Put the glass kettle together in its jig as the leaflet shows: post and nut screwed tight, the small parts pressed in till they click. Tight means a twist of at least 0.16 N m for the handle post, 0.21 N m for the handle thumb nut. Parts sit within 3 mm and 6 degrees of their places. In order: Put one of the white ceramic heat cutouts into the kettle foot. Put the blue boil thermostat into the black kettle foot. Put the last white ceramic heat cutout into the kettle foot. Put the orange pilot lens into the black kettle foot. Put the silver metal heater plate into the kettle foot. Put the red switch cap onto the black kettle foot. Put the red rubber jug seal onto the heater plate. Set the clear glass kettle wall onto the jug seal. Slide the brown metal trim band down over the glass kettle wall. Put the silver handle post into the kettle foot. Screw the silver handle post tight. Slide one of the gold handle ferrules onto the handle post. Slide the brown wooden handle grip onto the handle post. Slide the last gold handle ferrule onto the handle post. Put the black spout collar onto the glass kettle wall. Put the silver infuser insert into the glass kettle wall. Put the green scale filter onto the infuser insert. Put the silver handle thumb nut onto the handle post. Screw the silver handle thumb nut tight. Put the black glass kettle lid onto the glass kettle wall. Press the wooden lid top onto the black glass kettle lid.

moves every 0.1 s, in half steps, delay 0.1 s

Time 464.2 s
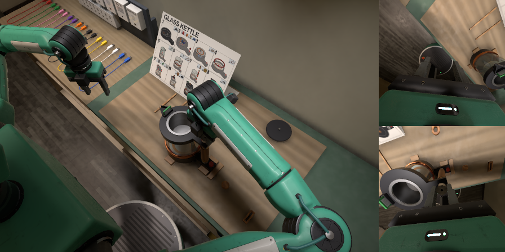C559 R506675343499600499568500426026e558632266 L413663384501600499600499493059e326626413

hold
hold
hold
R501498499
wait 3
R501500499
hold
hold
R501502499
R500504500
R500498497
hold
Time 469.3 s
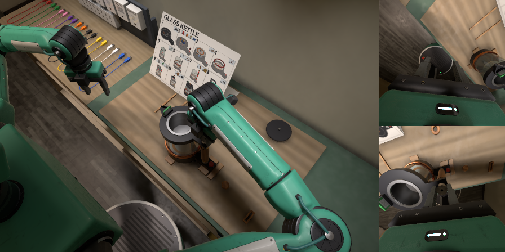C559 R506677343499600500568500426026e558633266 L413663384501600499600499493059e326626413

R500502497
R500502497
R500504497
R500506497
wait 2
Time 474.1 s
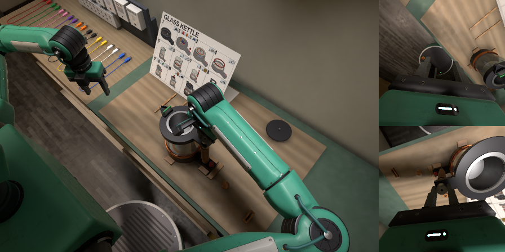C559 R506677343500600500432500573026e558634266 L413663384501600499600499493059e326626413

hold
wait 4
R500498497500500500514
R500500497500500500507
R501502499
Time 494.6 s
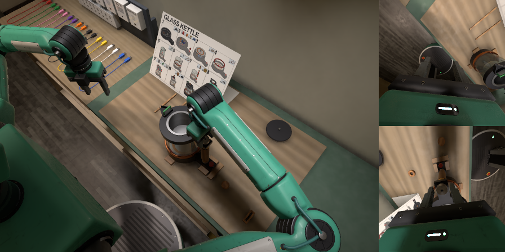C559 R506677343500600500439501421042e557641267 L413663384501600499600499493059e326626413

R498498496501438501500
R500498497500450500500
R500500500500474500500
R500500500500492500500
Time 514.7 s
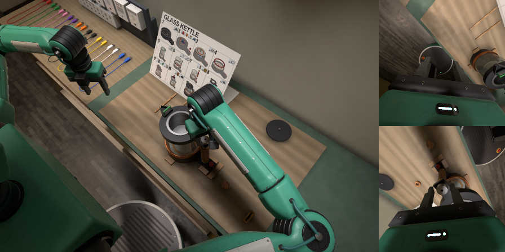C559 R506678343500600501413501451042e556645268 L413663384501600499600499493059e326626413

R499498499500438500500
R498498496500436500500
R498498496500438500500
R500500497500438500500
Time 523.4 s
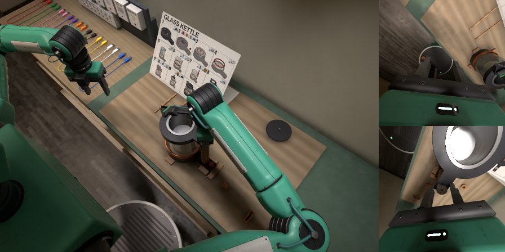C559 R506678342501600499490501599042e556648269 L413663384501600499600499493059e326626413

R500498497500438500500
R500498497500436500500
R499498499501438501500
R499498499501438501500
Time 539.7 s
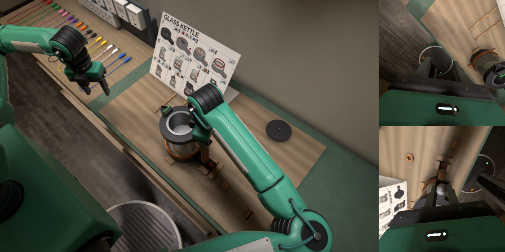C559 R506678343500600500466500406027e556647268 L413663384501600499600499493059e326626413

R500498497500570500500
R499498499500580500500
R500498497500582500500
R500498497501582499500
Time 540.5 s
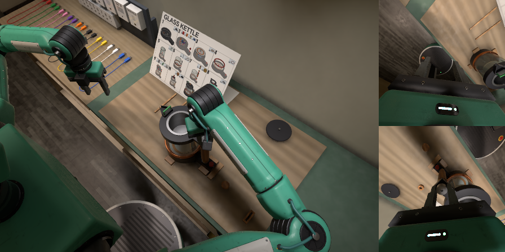C559 R506678343500600501400500493027e556648269 L413663384501600499600499493059e326626413

R500498497501580499500
R500498497500582500500
R500498497500580500500
R500498497501580499500
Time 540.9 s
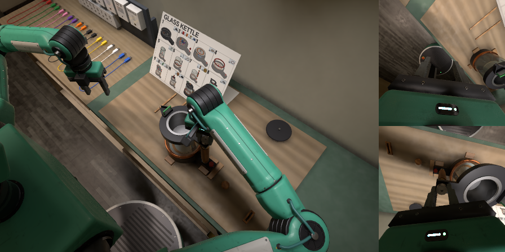C559 R506678343501600500414501550027e556649269 L413663384501600499600499493059e326626413

R500498497501582499500
R500498497500580500500
R500498497500580500500
R500498497500580500500
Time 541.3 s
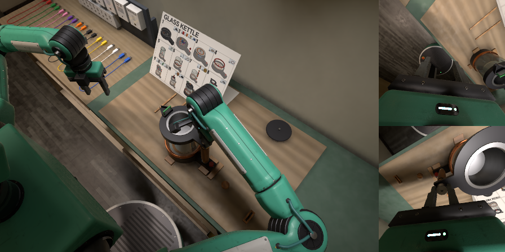C559 R506678343501600500457501590027e555650269 L413663384501600499600499493059e326626413

R499498499500582500500
R499498499500582500500
R500498497501580499500
R500498497501566499500
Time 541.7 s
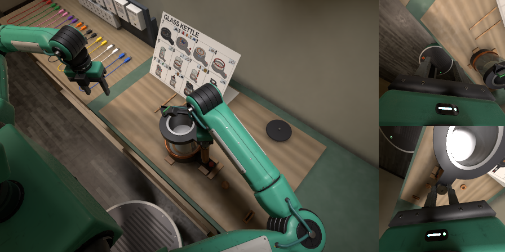C559 R506678342501600499515501599027e555651270 L413663384501600499600499493059e326626413

R500498497500536500500
hold
hold
R500498497500500500515e497510503
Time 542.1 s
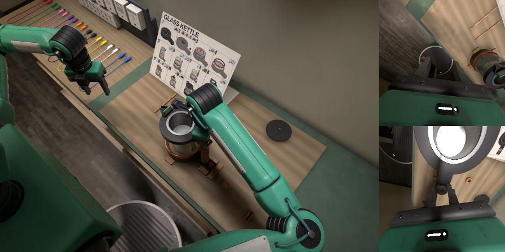C559 R506678342501600499530500595027e555652270 L413663384501600499600499493059e326626413

hold
hold
hold
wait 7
R499500499500500500496
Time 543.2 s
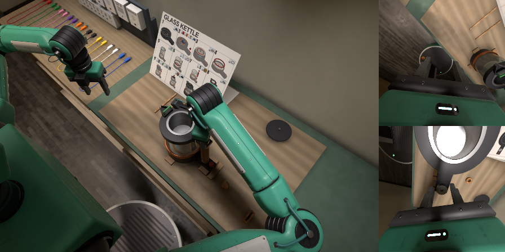C559 R506678342501600499530501595042e554653270 L413663384501600499600499493059e326627413

hold
R498498496501500501496
hold
R500498497500500500496
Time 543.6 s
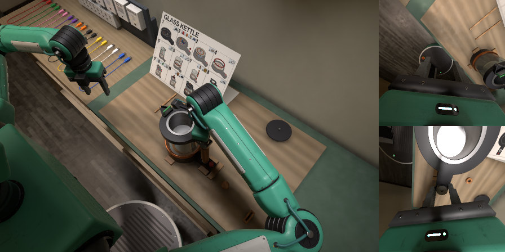C559 R506678342501600499531500595033e554653270 L413663384501600499600499493059e326627413

hold
R499498499500500500496
hold
R500498497501500499496
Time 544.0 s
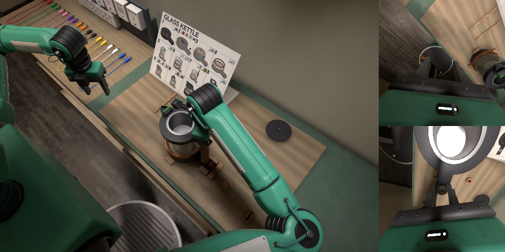C559 R506678342501600499530501595027e554653270 L413663384501600499600499493059e326627413

hold
hold
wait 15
R500498497500500500515
hold
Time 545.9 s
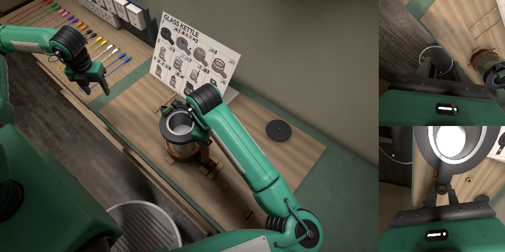C559 R506678342501600499530500595030e554653270 L413663384501600499600499493059e326627413

hold
hold
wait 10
R500498497500488500500
R500498497500464500500
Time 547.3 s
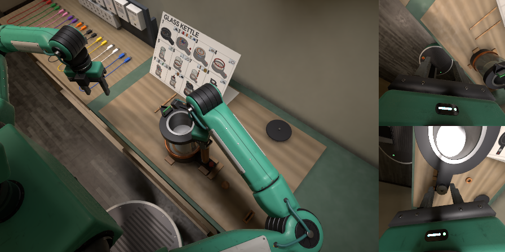C559 R506678342501600499527500596042e554653270 L413663384501600499600499493059e326627413

R499500499500446500500
R499500499500438500500
R500498497500436500500
R501498496500438500500
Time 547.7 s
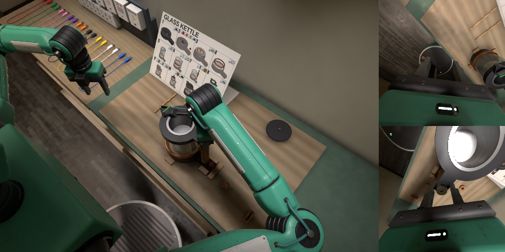C559 R506678343502600500484501599042e555652270 L413663384501600499600499493059e326627413

R500498497499438501500
R500498497499438501500
R499498499500438500500
R499500499500438500500
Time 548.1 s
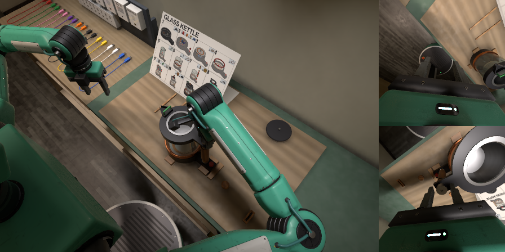C559 R506678343501600499442501581042e555651270 L413663384501600499600499493059e326627413

R500498497500438500500
R500498497500438500500
R500498497500438500500
R500498497500438500500
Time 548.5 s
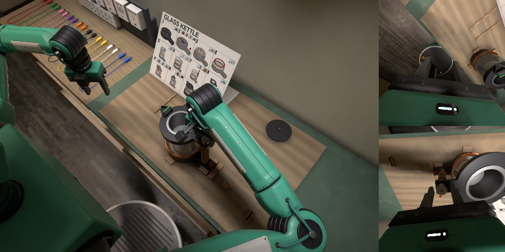C559 R506678343501600500412501547042e555650270 L413663384501600499600499493059e326627413

R500498497500438500500
R499498499499438501500
R499498499499438501500
R499500499500438500500
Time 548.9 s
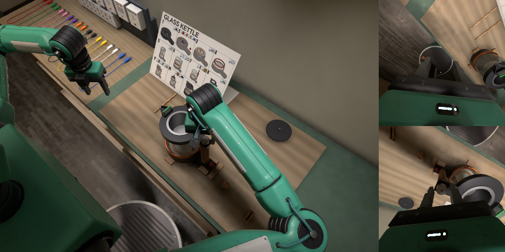C559 R506678343501600499400501502042e555649270 L413663384501600499600499493059e326627413

R500500497500436500500
R500498497499438501500
R500498497499438501500
R500498497500438500500
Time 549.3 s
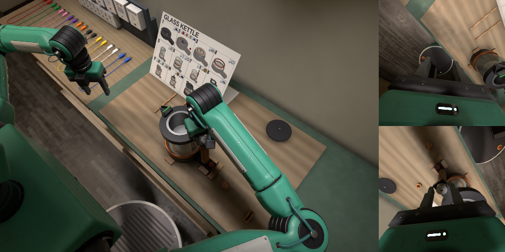C559 R506678343501600499410500457042e555649270 L413663384501600499600499493059e326627413

R500498497500438500500
R500498497500438500500
R500500497499436501500
R501500496499438501500
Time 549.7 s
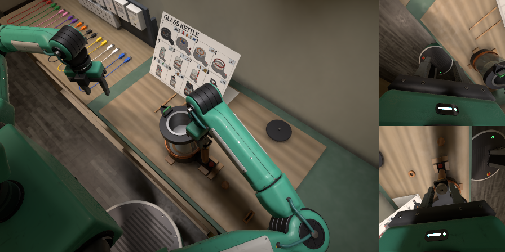C559 R506678343501600499439500421042e556648269 L413663384501600499600499493059e326627413

R500498497500438500500
R500498497500448500500
hold
R500498497500494500500
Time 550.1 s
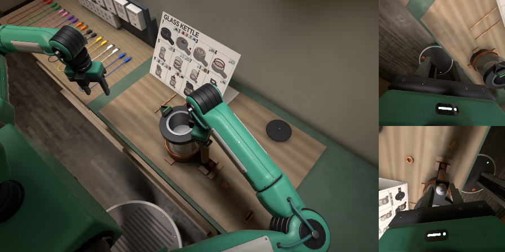C559 R506678343501600499469499405042e556648269 L413663384501600499600499493059e326627413

hold
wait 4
R499498499501500501496
hold
hold
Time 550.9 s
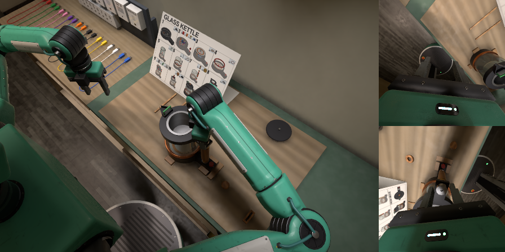C559 R506678343500600500469500405042e556648269 L413663384501600499600499493059e326627413

hold
hold
R500498497500500500496
hold
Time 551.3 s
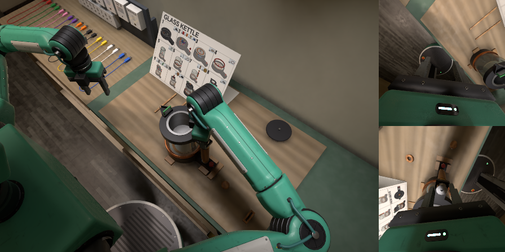C559 R506678343500600500469500405033e556648269 L413663384501600499600499493059e326627413

R500498497500500500496
hold
R500500497500500500496
hold
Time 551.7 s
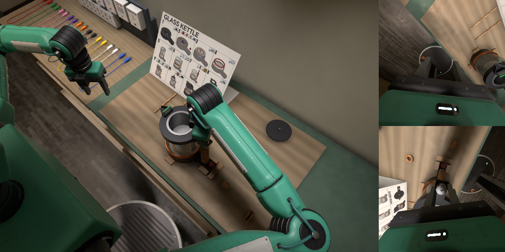C559 R506678343500600499469500405027e556648269 L413663384501600499600499493059e326627413

R500500497500500500496
hold
hold
hold
R500498497
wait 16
R500498497500506500500
R500498497500518500500
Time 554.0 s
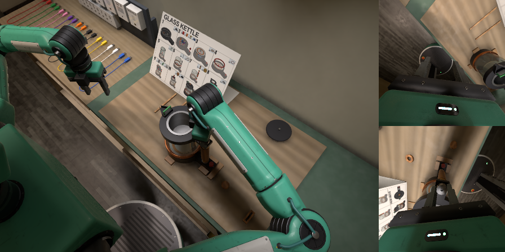C559 R506678343500600499469499405027e556648269 L413663384501600499600499493059e326627413

R500498497501528499500
R500498497501530499500
R500498497500530500500
R500498497500532500500
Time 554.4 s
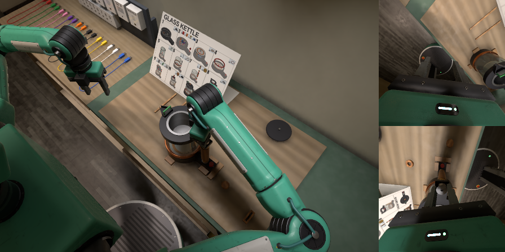C559 R506678343501600499451500413027e556648269 L413663384501600499600499493059e326627413

R500498497501532499500
R500498497501532499500
R500498497500532500500
R500498497500530500500
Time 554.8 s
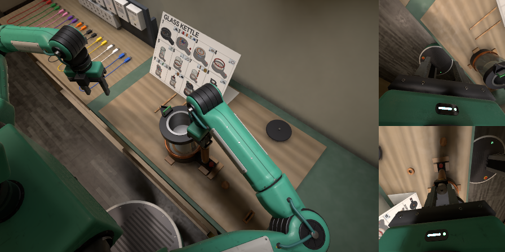C559 R506678343501600499432500427027e556649269 L413663384501600499600499493059e326627413

R500498497501530499500
R500498497501532499500
R500498497500532500500
R500498497500530500500
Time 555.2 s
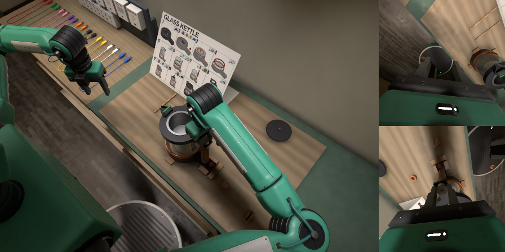C559 R506678343501600499417500444027e556649269 L413663384501600499600499493059e326627413

R500498497501530499500
R500498497501532499500
R500498497500532500500
R500498497500530500500
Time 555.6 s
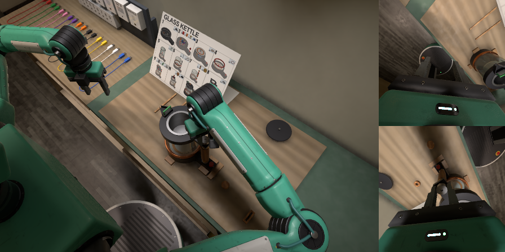C559 R506678343501600500406500465027e555649269 L413663384501600499600499493059e326627413

R500498497501524499500
R500498497501514499500
hold
hold
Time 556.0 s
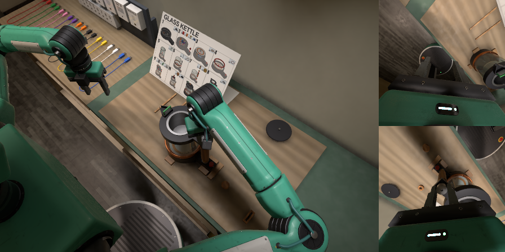C559 R506678343501600500402501479027e555649269 L413663384501600499600499493059e326627413

R500498497500502500500
R500498497500528500500
R500498497501556499500
R500498497501572499500
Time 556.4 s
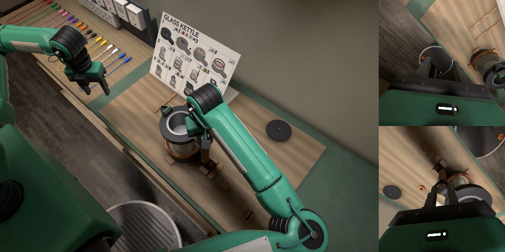C559 R506678343501600500400501493027e555650269 L413663384501600499600499493059e326627413

R500498497501576499500
R500498497501576499500
R500498497501574499500
R500498497501574499500
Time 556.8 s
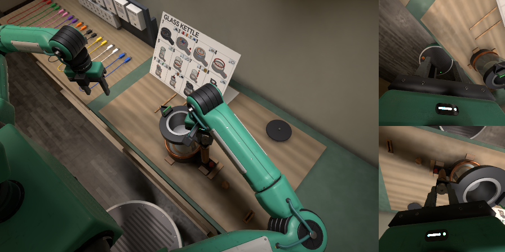C559 R506678343501600500411501546027e555651269 L413663384501600499600499493059e326627413

R500498497501576499500
R500498497501576499500
R500498497500576500500
R500498497500576500500
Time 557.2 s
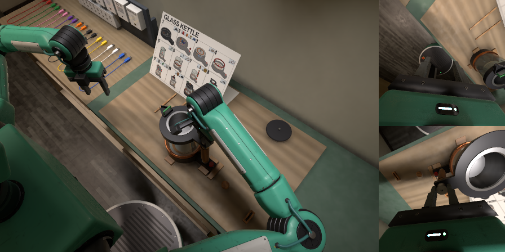C559 R506678343501600500449501586027e555652270 L413663384501600499600499493059e326627413

R500500497500574500500
R500500497501558499500
R500498497500538500506
R500498497500528500500
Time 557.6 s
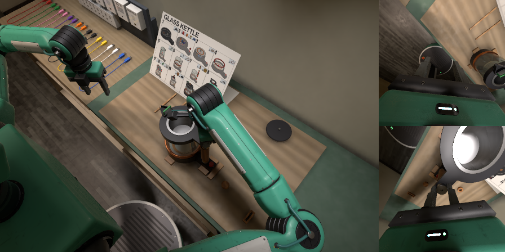C559 R506678342502600500493500600028e555652270 L413663384501600499600499493059e326627413

R500498497500526500500
R498498496500526500500
R498498496500524500500
R500498497500524500500
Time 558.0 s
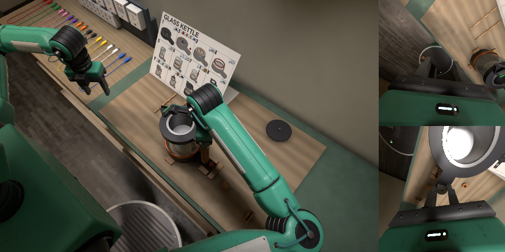C559 R506678342501600499512500599027e554653270 L413663384501600499600499493059e326627413

R500498497500526500500
R500498497501526499500
R500500497501516499500
R500500497500506500500
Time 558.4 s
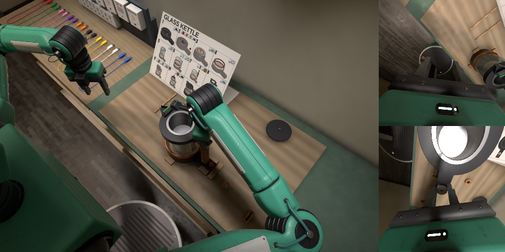C559 R506678342502600500529500596028e554653270 L413663384501600499600499493059e326627413

hold
hold
R500498497500500500515
R500498497500500500514
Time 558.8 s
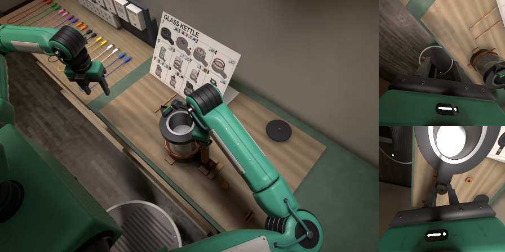C559 R506678342502600500530500595033e554653270 L413663384501600499600499493059e326627413

hold
hold
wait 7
R500500497500488500500
R500500497500464500500
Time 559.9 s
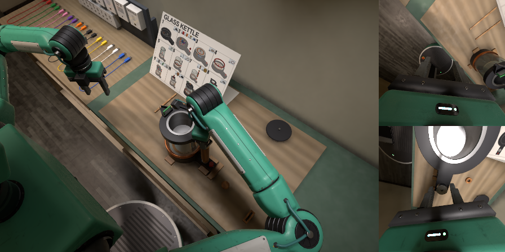C559 R506678342501600500529500596041e554653270 L413663384501600499600499493059e326627413

R500498497500444500500
R499498499500438500500
R499498499500438500500
R499498499500438500500
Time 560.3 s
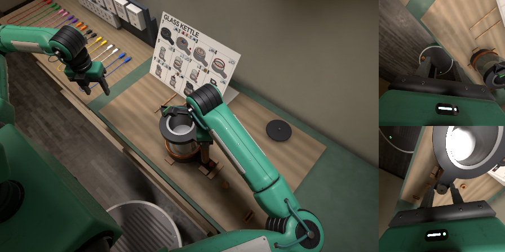C559 R506678343502600500490500599041e555652270 L413663384501600499600499493059e326627413

R500498497500438500500
R500498497499438501500
R500498497499438501500
R500500497500436500500
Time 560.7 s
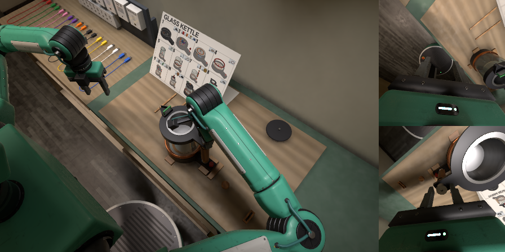C559 R506678343501600500446501584041e555651270 L413663384501600499600499493059e326627413

R500500497500438500500
R500498497500438500500
R500498497500438500500
R500498497500438500500
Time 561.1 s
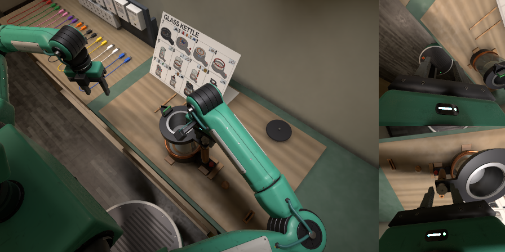C559 R506678343501600500414501551041e555651269 L413663384501600499600499493059e326627413

R500498497500438500500
R499498499499438501500
R499498499499438501500
R499498499500438500500
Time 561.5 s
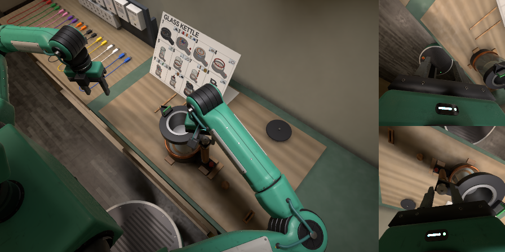C559 R506678343501600499400501508041e555650270 L413663384501600499600499493059e326627413

R500498497500436500500
R500498497500436500500
R500500497499438501500
R500500497499438501500
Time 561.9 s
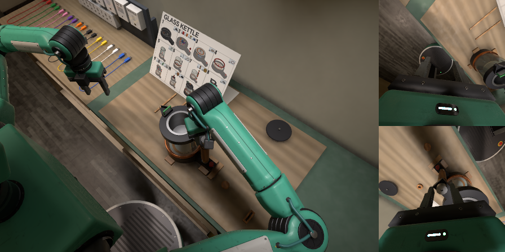C559 R506678343501600500408501461041e555649270 L413663384501600499600499493059e326627413

R500498497500438500500
R500498497500438500500
R500498494500438500500
R501498496499438501500
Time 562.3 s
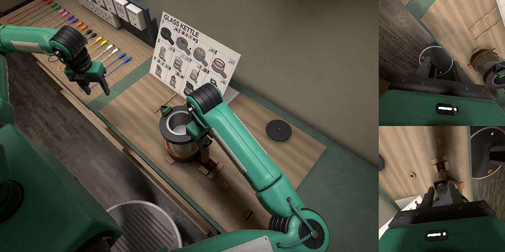C559 R506678343501600499435500424041e556648269 L413663384501600499600499493059e326627413

R500498497499438501500
R499500499500450500500
R499498499500472500500
R500498497
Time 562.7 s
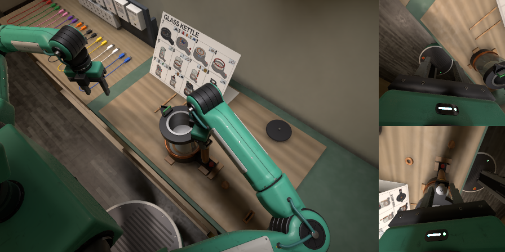C559 R506678343501600499469499405041e556648269 L413663384501600499600499493059e326627413

R500498497
hold
hold
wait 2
R499498499500500500496
